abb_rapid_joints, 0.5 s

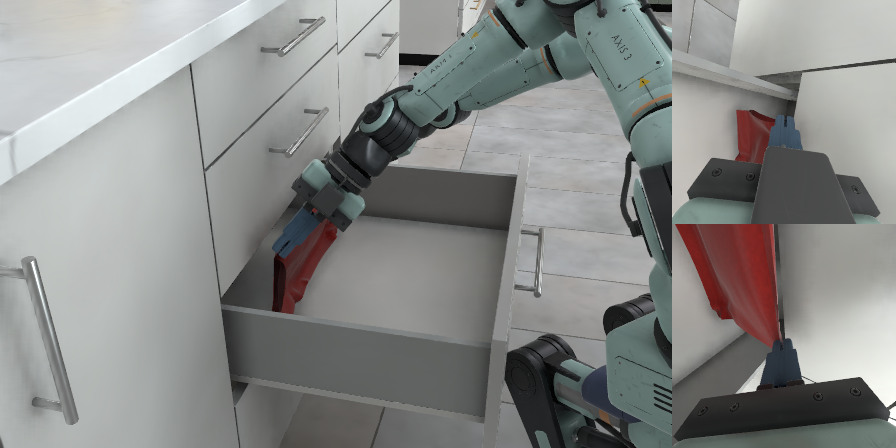R joints -29 71 -15 47 -5 -2 68, 652 146 553, 77 40 -50, 30 47 83, 2. L joints -44 60 -80 105 -9 17 152, 390 406 554, 13 71 -70, 53 54 65, 2. Torso joints 33. Camera -431 761 1075, 77 -41 -48, -49 -87 -3
T_ROB_R: MoveAbsJ [-28.9,71.1,-15.2,46.7,-5.1,-1.6,67.8], vmax, fine, tool0;
T_ROB_R: g_MoveTo 1.8;
T_ROB_L: MoveAbsJ [-44.0,59.5,-79.5,105.4,-9.2,16.7,151.9], vmax, fine, tool0;
T_ROB_L: g_MoveTo 1.9;
Set_torso [32.6];

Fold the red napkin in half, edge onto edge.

T_ROB_R: MoveAbsJ [-28.6,65.1,-18.6,67.0,-4.1,-1.6,66.9], vmax, fine, tool0;
T_ROB_L: MoveAbsJ [-46.9,66.8,-71.9,115.8,-1.4,10.9,153.4], vmax, fine, tool0;
T_ROB_L: g_MoveTo 0.0;
